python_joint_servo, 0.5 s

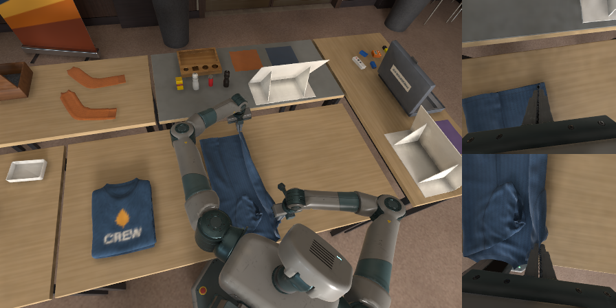R joints 83 7 -99 125 -102 86 -107, 367 50 95, 0 0 -100, 72 -70 0, 4. L joints 75 55 -81 74 -98 75 -116, 708 481 86, 16 -4 -99, 70 -70 14, 3. Torso joints 711. Base. Camera -78 146 1253, 46 21 -86, 53 -85 7
right.servo_j([1.445, 0.126, -1.734, 2.181, -1.782, 1.498, -1.870])
right.gripper.move(0.004)
left.servo_j([1.307, 0.953, -1.405, 1.295, -1.718, 1.315, -2.017])
left.gripper.move(0.003)
torso.move(0.711)
base.move(0.000, 0.000, 0.000)

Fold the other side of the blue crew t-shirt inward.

right.servo_j([1.442, 0.157, -1.741, 2.173, -1.790, 1.489, -1.906])
right.gripper.move(0.001)
left.servo_j([1.316, 0.924, -1.408, 1.272, -1.729, 1.326, -2.008])
left.gripper.move(0.002)
